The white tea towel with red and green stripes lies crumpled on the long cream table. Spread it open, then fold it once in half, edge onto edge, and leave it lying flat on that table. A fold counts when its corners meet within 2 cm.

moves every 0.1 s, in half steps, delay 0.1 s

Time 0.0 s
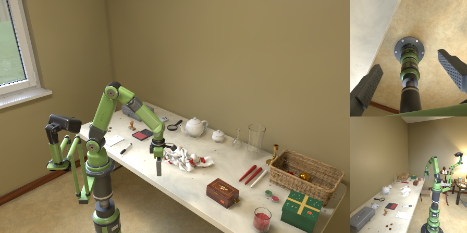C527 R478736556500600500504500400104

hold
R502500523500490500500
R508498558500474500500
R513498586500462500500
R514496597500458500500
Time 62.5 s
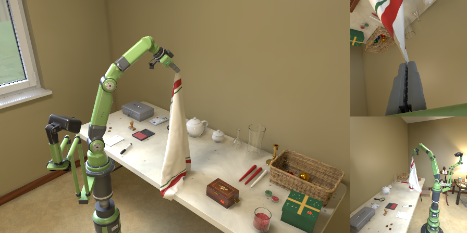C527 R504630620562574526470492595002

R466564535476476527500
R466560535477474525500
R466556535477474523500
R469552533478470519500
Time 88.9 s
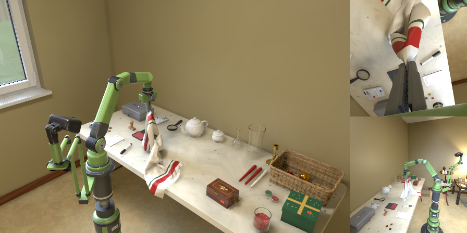C527 R456712669500600500426500433003

hold
hold
hold
hold
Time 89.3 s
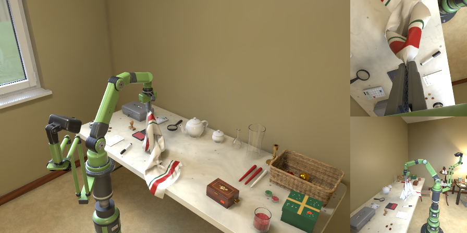C527 R456712669500600500426500433003

hold
hold
R483544495500490500500
R466586489500482500500
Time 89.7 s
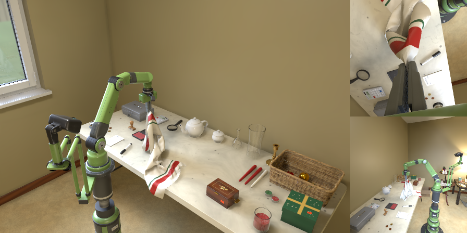C527 R456713669500600500426500433003

R453612484500476500500
R453612484500476500500
R452612485500476500500
R454610486500478500500
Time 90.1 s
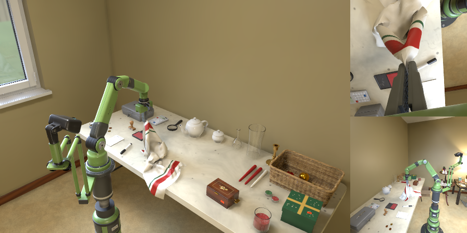C527 R448732666500600500436500423003

R454602486501480502500
R455596488505480505500
R455590488506482510500
R453588490505484512500
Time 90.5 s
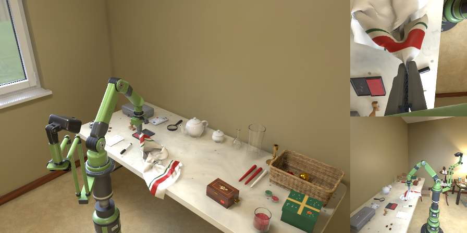C527 R438755663498600501449500414003

R453588490505484512500
R454586488506484510500
R454588486506484510500
R456588486505484512500
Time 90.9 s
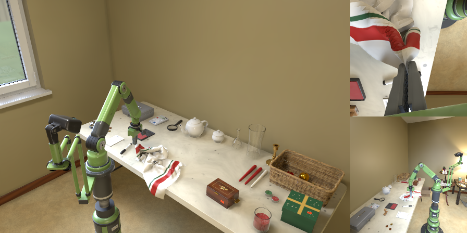C527 R429773661490599504459499409003

R458588485507484512500
R462582486507484512500
R476554490
hold
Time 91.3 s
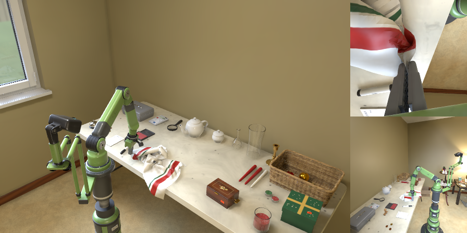C527 R421790658482598506468500405003

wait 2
R500500500
R500500500500500500522
R500502500
R502494499
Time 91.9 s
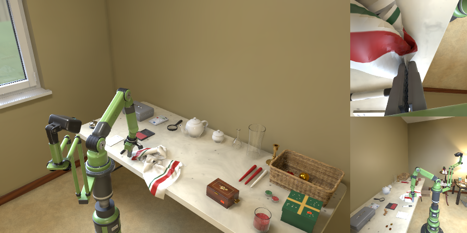C527 R420791658481598507469500405003

R504456499
R506412500500500500540
R515388498499498498540
R528386495497496495540
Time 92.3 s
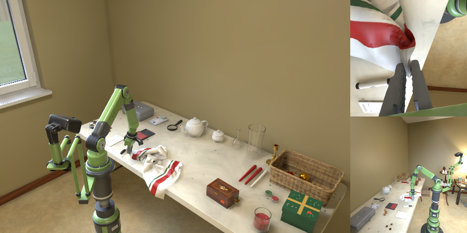C527 R422777658482598507469501405025

R554396491496494491540
R575408491495490486531
R594422489496488484500
R602430487496488484500
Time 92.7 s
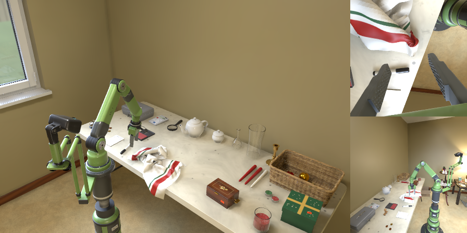C527 R435758656489599504475501403070

R607440485494488484500
R610450483496488484500
R613476478497490489500
R616500474498490493500
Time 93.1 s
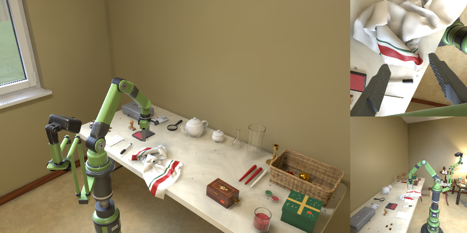C527 R457748652498600501483501402070

R615522472499492496500
R613530472499492498500
R611534469501492498500
R611536469501492498500
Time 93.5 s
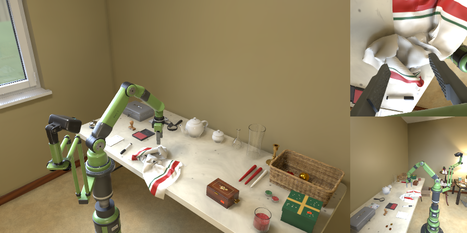C527 R477753647500600500488500401070

R609534469501494498500
R611534469500494500500
R611534471500494500500
R603534471501494498500
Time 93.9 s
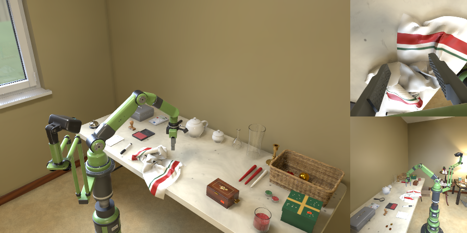C527 R501760641499600500493500400070

R569522481501496498500
hold
hold
hold
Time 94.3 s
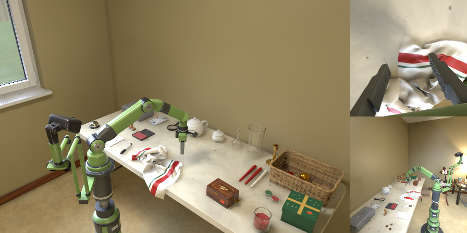C527 R510763638500600500495500400070

hold
R500500500
R504522499500496500470
R513558499500492500500
R517588498500490500500
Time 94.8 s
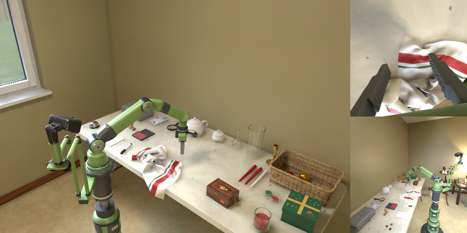C527 R511766638500600500496500400068

R517594498500490500500
R513586497500492500500
R508574500
R504560501501498498500
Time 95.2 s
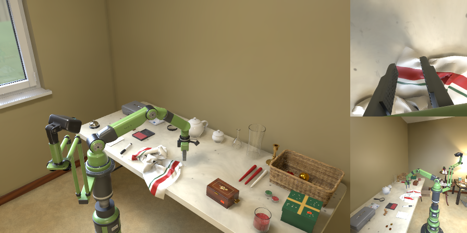C527 R514783638499600500502500400040

R502548501
R500538500
R500530500
R500522500500500500492
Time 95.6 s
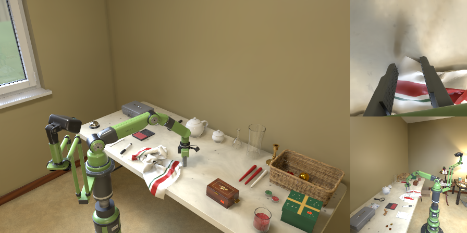C527 R514793638500600500503500400040

R500516500
R500512500500500500490
R498512499500500500490
R498512499500500500490
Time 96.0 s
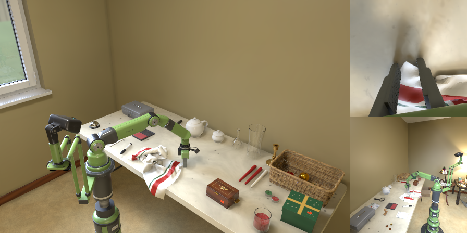C527 R514794638500600500503500400027

R498510499500500500490
R499512498500500500490
hold
hold
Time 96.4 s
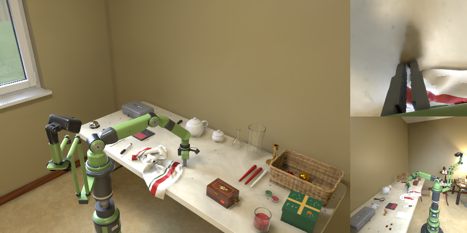C527 R514795638501600500503500400008

R498510499498500499495
hold
hold
hold
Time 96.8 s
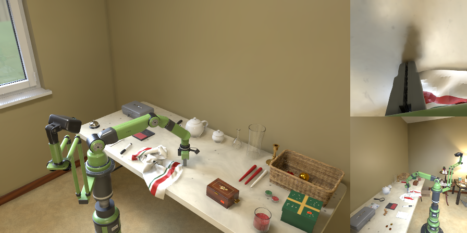C527 R514796638501600500503500400002

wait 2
R492466500
R484424500500502500500
R481396501501506498500
R476398498500510500500
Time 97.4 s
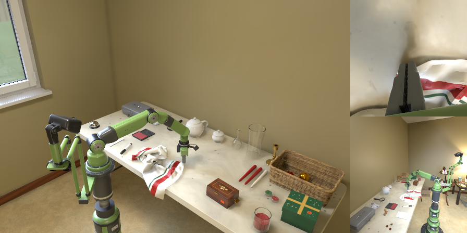C527 R512784638501600500501500400002

R474400497499514502500
R471400499499518502500
R473402499499518502500
R473408499499516502500
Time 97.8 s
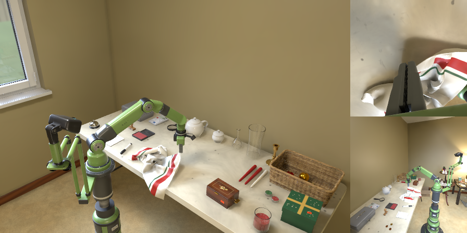C527 R507764638501600500490500400002

R482440499499512502500
hold
hold
hold
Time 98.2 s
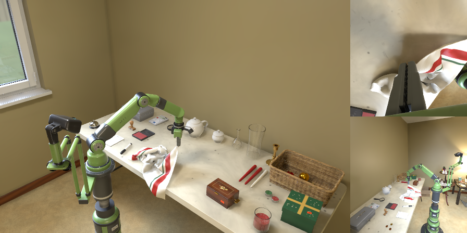C527 R504756638500600500485500401002

hold
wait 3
R481458503500506500500
R459418506500512500500
R447394507501514498500
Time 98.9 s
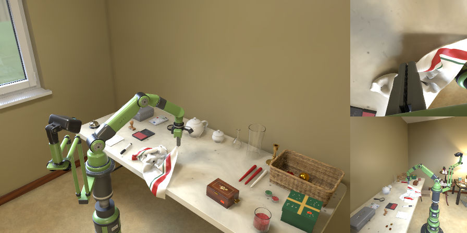C527 R502751638500600500483500402002

R445396506500514500500
R445394506500514500500
R447392507499514502500
R449392505500514500500
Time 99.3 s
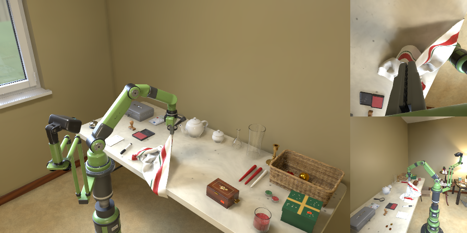C527 R491730639501600500473500404002

R456392503502514501500
R460390502502514499500
R465388499502514499500
R469386498505514497500
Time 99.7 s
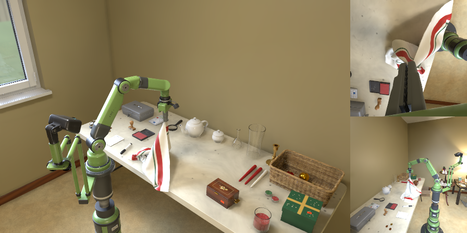C527 R482708640502600501464502407002

R474386495505514497500
R477386494505512495500
R477386494505512495500
R477384494505512495500
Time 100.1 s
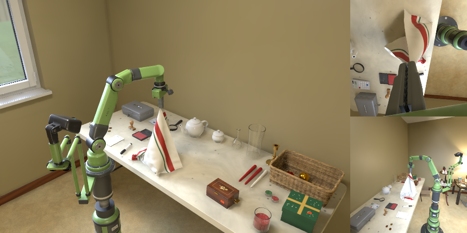C527 R478688639505600504457506410002

R477384494505514495500
R476386496505514495500
R476392496505512495500
R486432498505508497500
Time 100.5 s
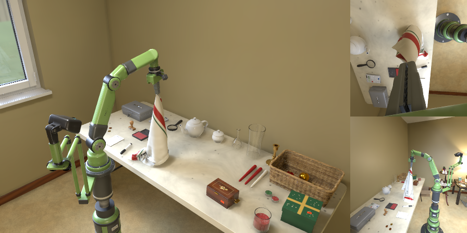C527 R472662638510599508448512415002

R494474498
R500498500
hold
hold
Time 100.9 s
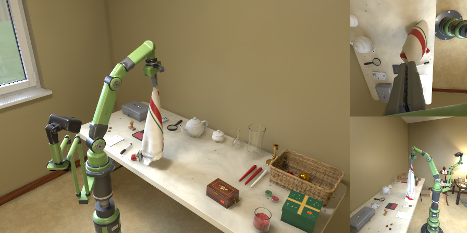C527 R471656637511599510446514417002

hold
hold
hold
hold
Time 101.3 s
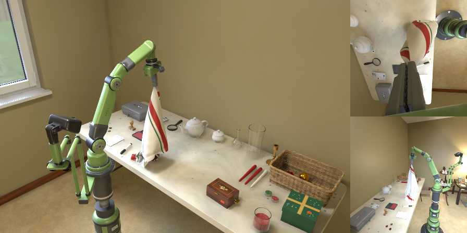C527 R471656637511599510446514417002

hold
hold
hold
hold
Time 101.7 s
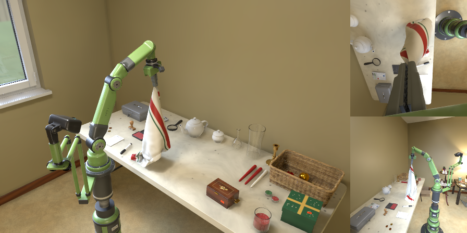C527 R471656637511599509446514417002

hold
hold
hold
hold
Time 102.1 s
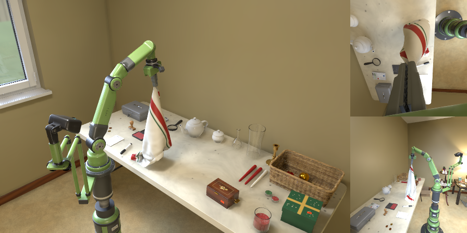C527 R471656637511599509446514417002

hold
hold
hold
hold
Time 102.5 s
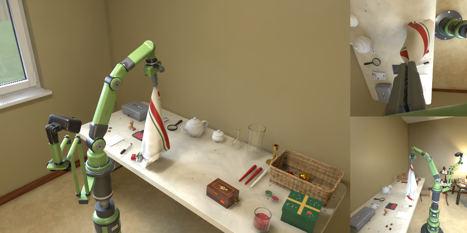C527 R471656637511599509446514417002

hold
hold
hold
hold
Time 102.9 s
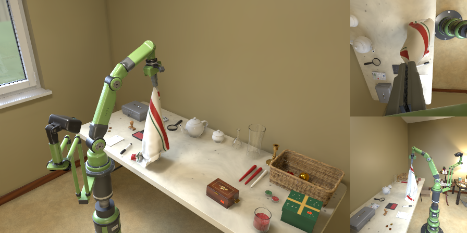C527 R471656637511599509446514417002

R503466495511504490500
R507430489522510479500
R506408485528512472500
R507408487528512472500
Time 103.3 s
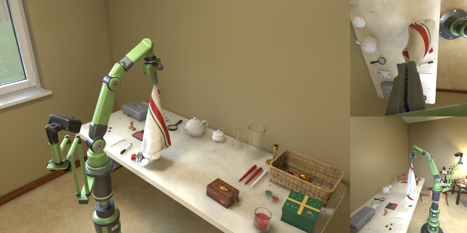C527 R472648636520596518445526421002

R507408487528512472500
R507408487528512472500
R506408485528512472500
R508408484526512472500
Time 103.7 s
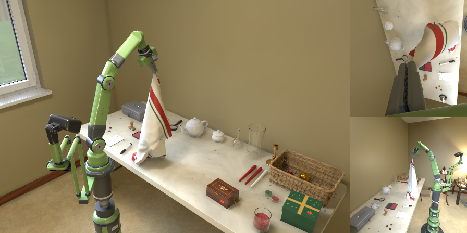C527 R473629633539586533446551433002

R512412476526514470500
R516416471525514469500
R520422462523514469500
R526426457521516468500
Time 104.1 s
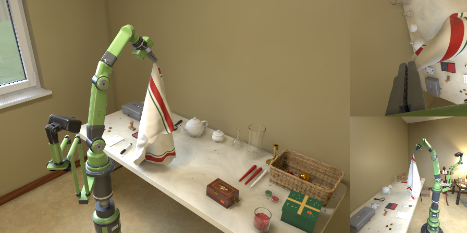C527 R476612628559569542453571448002

R528432449519518468500
R531436444517518467500
R533440438517520465500
R535442437517520465500
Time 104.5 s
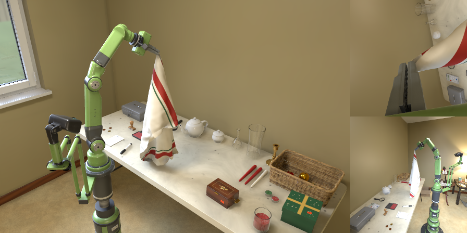C527 R482599618576549542465586463002

R538446433515522467500
R544450427512522468500
R550458418510524470500
R559466410508528469500
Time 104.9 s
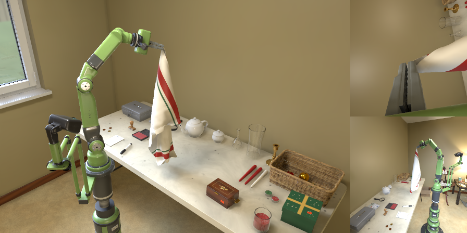C527 R490589604590527533481595476002

R566478404505530472500
R573488401502530476500
R572496407501528482500
R567502418500524485500
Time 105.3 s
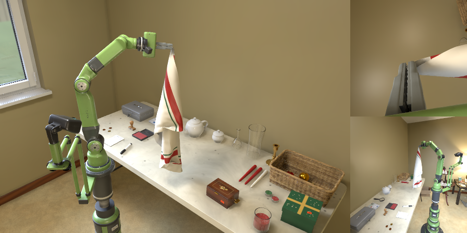C527 R501585588598511518493598482002

R555502432499520487500
R548504444499516489500
R540502450501514490500
R541502453500512492500
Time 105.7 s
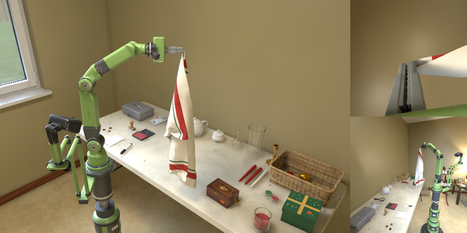C527 R513585574600502504499598482002

R539502454500512492500
R538502456500510492500
R524502471500508494500
hold
